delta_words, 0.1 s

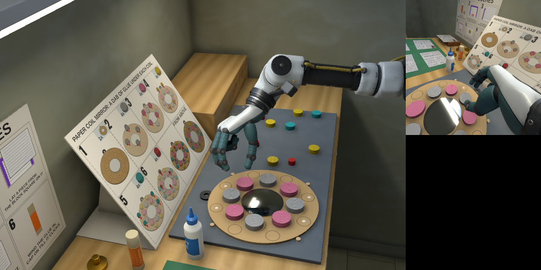R 36 586 808, -6 89 -46, -95 -19 -26, 39, tips 15 20 124, 24 74 125, 6 74 125, -10 40 65, -21 39 59. Base. Camera 684, -4 53 85, 100 7 0

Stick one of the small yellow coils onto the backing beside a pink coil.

R right 23 down 3 away 28 tipaway 7 ccw 8 tipleft 1 open 2t500498500i500501500m500501500r501500500l500500501 B500500500
